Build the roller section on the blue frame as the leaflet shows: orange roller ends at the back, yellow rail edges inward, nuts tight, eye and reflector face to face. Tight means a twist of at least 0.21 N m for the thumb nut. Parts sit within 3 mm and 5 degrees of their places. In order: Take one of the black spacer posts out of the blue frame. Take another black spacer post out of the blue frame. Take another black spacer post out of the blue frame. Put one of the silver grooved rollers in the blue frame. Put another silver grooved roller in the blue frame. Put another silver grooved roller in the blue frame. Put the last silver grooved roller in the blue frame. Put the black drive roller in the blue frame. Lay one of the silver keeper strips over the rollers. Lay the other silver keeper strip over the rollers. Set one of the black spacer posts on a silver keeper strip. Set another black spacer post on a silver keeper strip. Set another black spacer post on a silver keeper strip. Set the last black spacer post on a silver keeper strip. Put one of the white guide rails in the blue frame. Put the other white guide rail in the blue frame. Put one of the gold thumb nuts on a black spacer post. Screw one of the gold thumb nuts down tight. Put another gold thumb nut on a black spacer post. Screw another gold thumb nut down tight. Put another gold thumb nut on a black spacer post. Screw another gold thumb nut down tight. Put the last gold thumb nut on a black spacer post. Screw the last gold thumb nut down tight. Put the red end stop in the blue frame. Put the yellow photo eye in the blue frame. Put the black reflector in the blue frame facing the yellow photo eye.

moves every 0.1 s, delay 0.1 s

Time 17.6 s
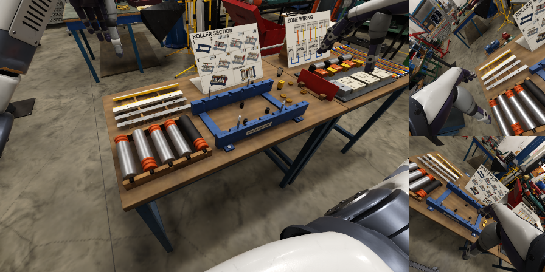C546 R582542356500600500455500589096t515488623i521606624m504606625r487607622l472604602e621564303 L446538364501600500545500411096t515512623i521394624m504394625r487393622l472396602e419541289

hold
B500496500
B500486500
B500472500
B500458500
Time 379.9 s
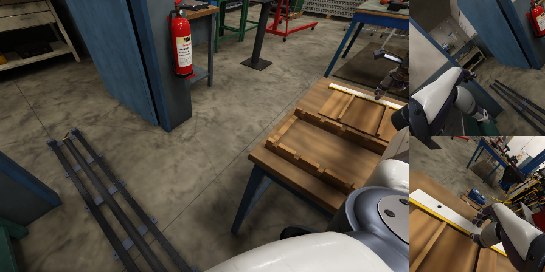C546 R677599404503600504569495572026t515527625i524567625m506568625r490540566l478539560e612555316 L367543273482591538541542419096t515512623i521394624m504394625r487393622l472396602e375553165

hold
R500499500
hold
hold
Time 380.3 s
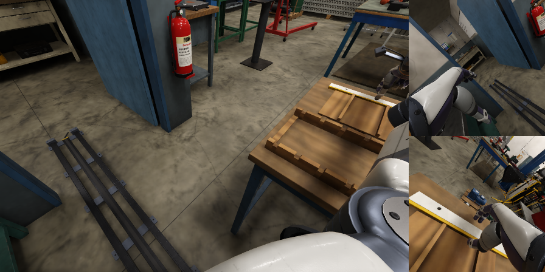C546 R677598404503600504569495572050t515515625i524580625m506580626r490540566l478539560e611554317 L367543273482591538541542419096t515512623i521394624m504394625r487393622l472396602e375553165

hold
B502501500
B511504500
B525509500
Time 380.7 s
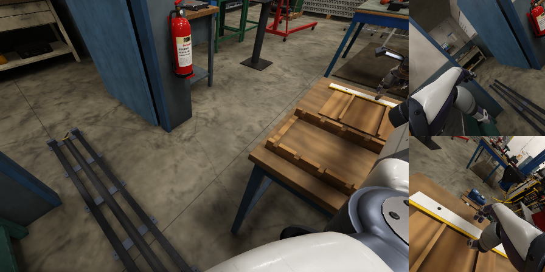C546 R677598404503600504569495572051t515514625i524580625m506581625r490540566l478539560e611554317 L367543273482591538541542419096t515512623i521394624m504394625r487393622l472396602e375553165

B539514500
R496500504500500499500 B548518499
R497500503 B551519499
B547517499
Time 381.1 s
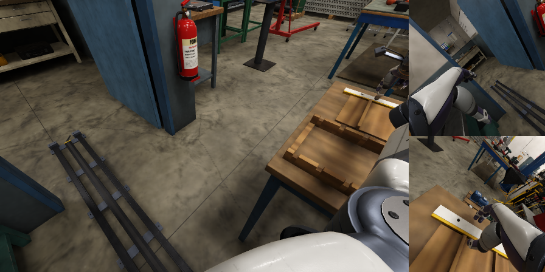C547 R677598404504600504569495572051t515514625i524580625m506581625r490540566l478539560e614554315 L367543273482591538541542419096t515512623i521394624m504394625r487393622l472396602e377553162

B538513500
B524508500
hold
hold
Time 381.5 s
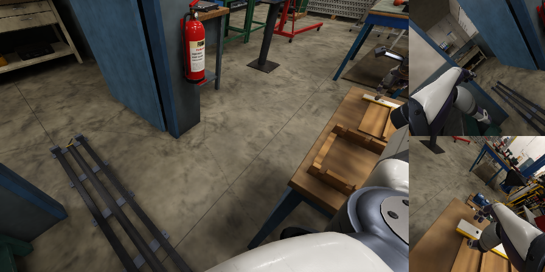C547 R677598404504600504569495572051t515514625i524580625m506581625r490540566l478539560e613554315 L367543273482591538541542419096t515512623i521394624m504394625r487393622l472396602e376553164

hold
hold
hold
hold
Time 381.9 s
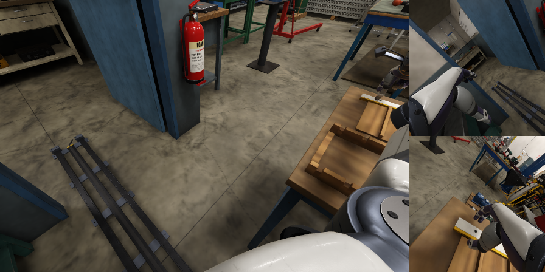C546 R677598404503600504569495572051t515514625i524580625m506581625r490540566l478539560e612554317 L367543273482591538541542419096t515512623i521394624m504394625r487393622l472396602e375553165

hold
hold
hold
hold
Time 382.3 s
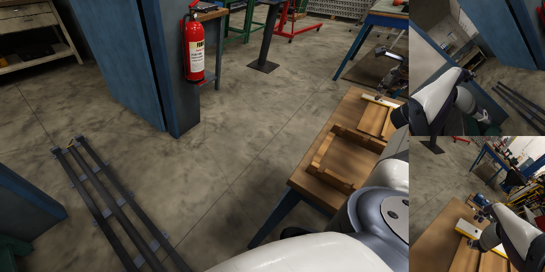C546 R677598404504600504569495572051t515514625i524580625m506581625r490540566l478539560e612554317 L367543273482591538541542419096t515512623i521394624m504394625r487393622l472396602e375553165

R499501502
R497502503
R495503504
R495504504
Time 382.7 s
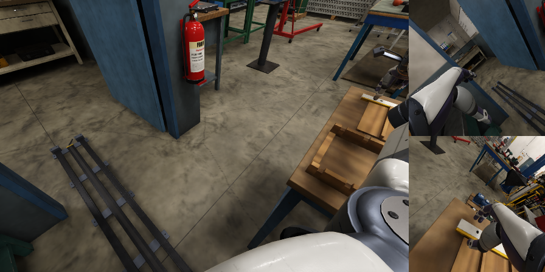C546 R676598405503600504569495572051t515514625i524580625m506581625r490540566l478539560e611554317 L367543273482591538541542419096t515512623i521394624m504394625r487393622l472396602e375553165

R495504506
R494503507
R493503506
R494503505
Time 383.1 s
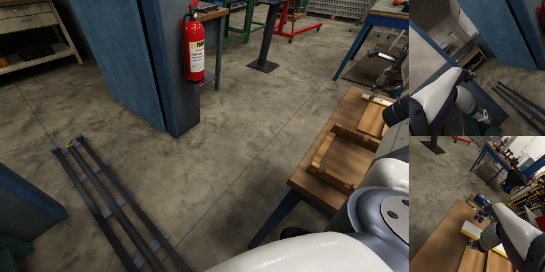C547 R674600407503600504569495572051t515514625i524580625m506581625r490540566l478539560e610555319 L367543273482591538541542419096t515512623i521394624m504394625r487393622l472396602e375553165

R496502504
R497501503
hold
hold
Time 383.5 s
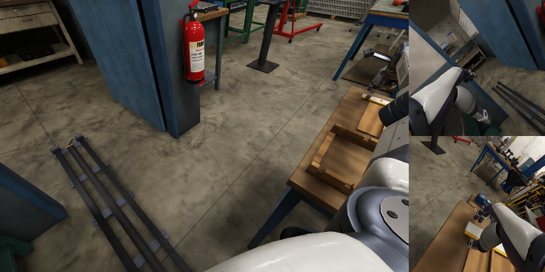C546 R672600409503600504569495572051t515514625i524580625m506581625r490540566l478539560e609555320 L367543273482591538541542419096t515512623i521394624m504394625r487393622l472396602e375553165

hold
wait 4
R500500499
hold
hold
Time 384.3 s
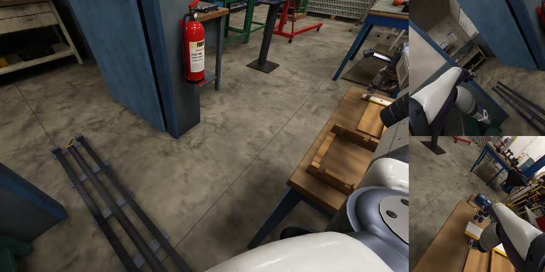C546 R672600408504600504569495572051t515514625i524580625m506581625r490540566l478539560e609555319 L367543273482591538541542419096t515512623i521394624m504394625r487393622l472396602e375553165

hold
hold
R499504501t500498500i500501500m500501500
R499508501t500497500i500502500m500502500
R500510501
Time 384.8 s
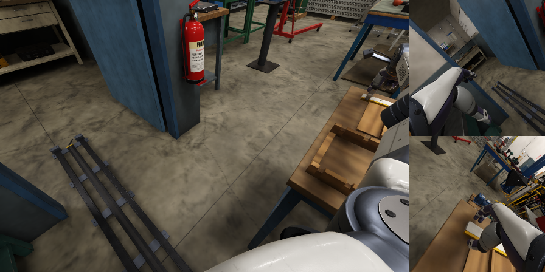C546 R672601409504600504569495572053t515513625i524581625m506581625r490540566l478539560e610556319 L367543273482591538541542419096t515512623i521394624m504394625r487393622l472396602e375553165

R500510501i500502500
R500509501m500501500
R500507501
hold
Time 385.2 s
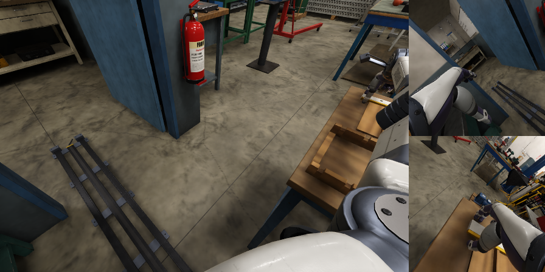C546 R672605409504600504569495572057t515511625i524583625m506583625r490540566l478539560e609557320 L367543273482591538541542419096t515512623i521394624m504394625r487393622l472396602e375553165

hold
hold
Rt501498500
L501500501
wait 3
R501504501
R501505500t501500500i500499500m500499500
Rt500505500i500497500m500497500r500500499l501500499
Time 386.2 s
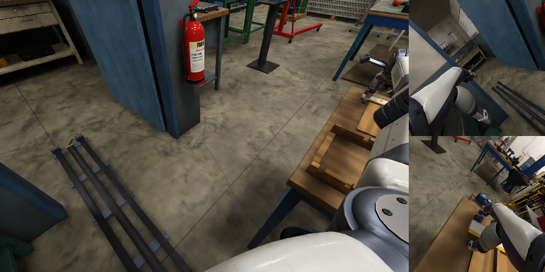C546 R672605409503600504569495572056t515512624i524583625m506583625r490540566l478539560e608557321 L367543273482591538541542419096t515512623i521394624m504394625r487393622l472396602e375553165

R502506501t501509499i499495500m500495499r500500497l501500497
Rt500513499i499493500m500493499
Rt499500500i499500500m500501500r500500501l500500501
Ri500502500m500502500l500500502
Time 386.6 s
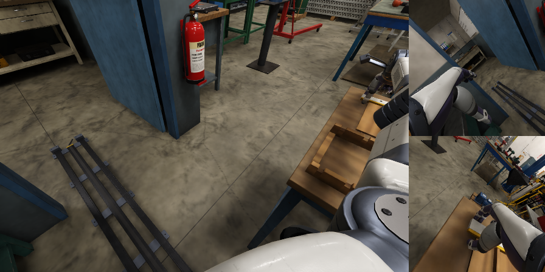C546 R672605409503600504569495572048t515515624i523578625m506578625r490540564l479539557e608557321 L367543273482591538541542419096t515512623i521394624m504394625r487393622l472396602e375553165

Rt499495501
Rm500501500l500500501
Rt500504500i501489500m500488500
Rt500504500
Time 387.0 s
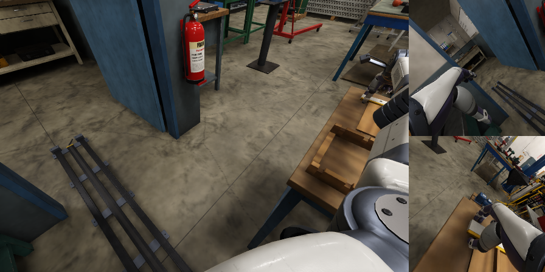C546 R672605409503600504569495572049t515516624i523580625m506580625r490540566l479539559e608557321 L367543273482591538541542419096t515512623i521394624m504394625r487393622l472396602e375553165

Ri500493500m500490500
Ri499500500m500502500
hold
Rt500501500i500498499m500498499
Rt500505500i500495499m500494499r500500499l500500499
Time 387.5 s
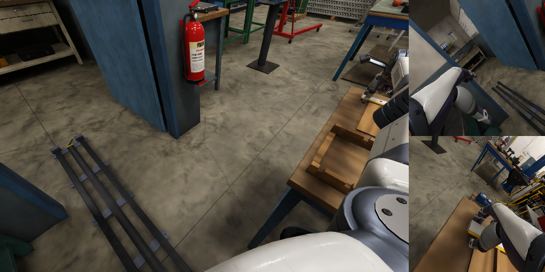C546 R672605409503600504569495572042t515517624i523574626m507575626r490540566l479539560e608557321 L367543273482591538541542419096t515512623i521394624m504394625r487393622l472396602e375553165

Rt501512498i499491498m499490498r500500497l500500497
Rt501520496i499488498m499488497l501500497
Rt501521496r500500497
Rt501516497i499488498m500488497r500500497l501501497
Rr500500497
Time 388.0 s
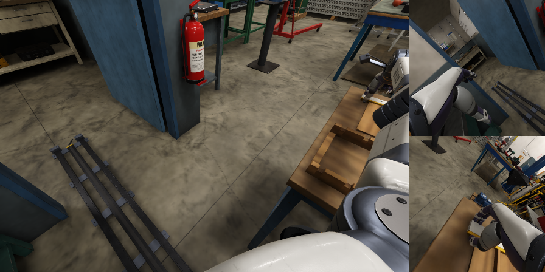C546 R672605409503600504569495572033t515523623i524571625m506572625r490540563l479539557e608557321 L367543273482591538541542419096t515512623i521394624m504394625r487393622l472396602e375553165

Rr500500497
Rr500500497l500500498
hold
Rr500501497l500500498
hold
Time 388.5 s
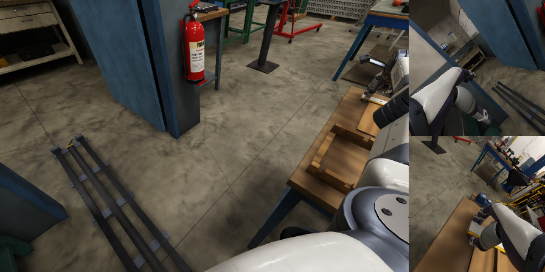C546 R672605409503600504569495572033t515523624i524571625m507571626r490540558l479540553e608557321 L367543273482591538541542419096t515512623i521394624m504394625r487393622l472396602e375553165

hold
Rr499501499l500501499
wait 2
Rr500501499l500501499
hold
R501503501
R500501501
R500499501500500500500
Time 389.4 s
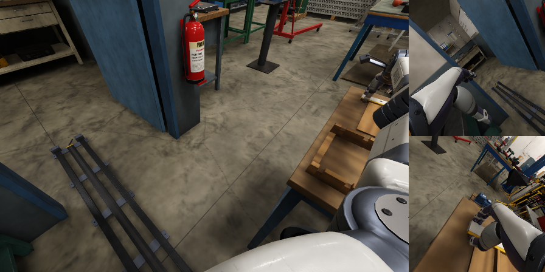C546 R672605409503600504569495572033t515523624i524570625m507571626r490542556l478542551e608557321 L367543273482591538541542419096t515512623i521394624m504394625r487393622l472396602e375553165

R500498500501500501500
R500496500
R500494499502500502500t503517496i499491498m499491497r500501500
R500492499
